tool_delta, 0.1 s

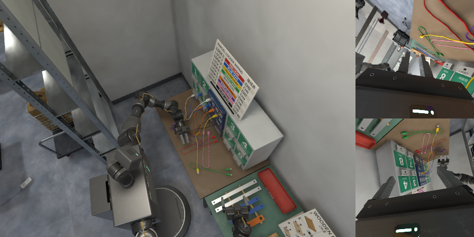R 180 1324 222, -3 57 82, -100 0 -4, 110. L -92 1507 659, 24 45 -86, 86 32 40, 25. Base. Camera 1643, -9 86 49, 100 10 0

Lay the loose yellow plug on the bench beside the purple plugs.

R500500500 L496507551502514516500 B500500500
